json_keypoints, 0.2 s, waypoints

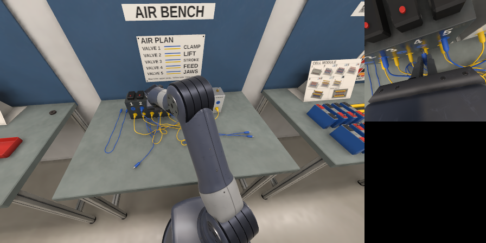R 661 218 108, 50 0 -87, 0 -100 0, 13. Base. Camera 21 145 657, 69 -8 -72, -11 -99 0
{"arm": {"points": [601.1, 217.7, 212.5, 660.8, 234.2, 108.5, 660.8, 201.7, 108.4]}, "base": [0.0, 0.0, 0.000]}

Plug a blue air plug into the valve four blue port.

{"arm": {"points": [606.9, 218.0, 212.5, 666.6, 228.2, 108.4, 666.6, 208.2, 108.3]}}
